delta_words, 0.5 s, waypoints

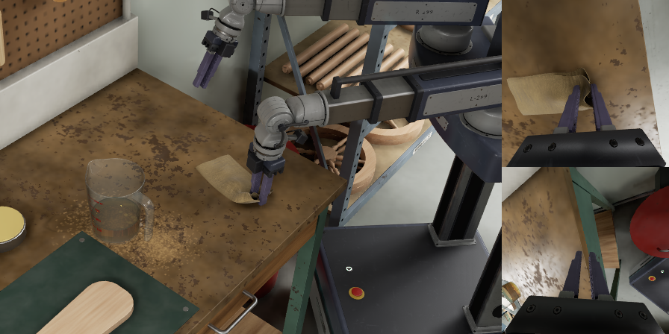R -10 1251 1762, -35 90 -24, 75 43 50, 14. L 139 1273 1376, -4 100 5, 59 7 -81, 21. Camera 1287, 6 65 75, 100 -9 0

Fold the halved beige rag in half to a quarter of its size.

R left 1 down 1 tipaway 0 L left 3 down 1 away 2 tipright 1 close 9
